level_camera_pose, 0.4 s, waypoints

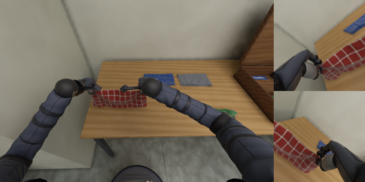R 29 483 401, 0 99 13, -8 -13 99, 0, tips 15 40 122, 23 53 124, 6 52 124, -10 43 56, -22 42 51. L -240 484 399, 0 99 14, 1 14 -99, 0, tips 15 -42 123, 23 -54 125, 6 -54 123, -11 -43 56, -22 -42 51. Base. Head 0 50. Camera 681, 0 77 64, 100 0 0
R507621350500599513492487599000t500500500i500500500m500500500r500500500l500500500 L440621350500599514501514401000t500500500i500500500m500500500r500500500l500500500 B500500500 E500500

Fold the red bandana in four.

Rt500507497i499497499m500497498 Lt501493498i499504499m500502499l501501501 B499500500 E500501
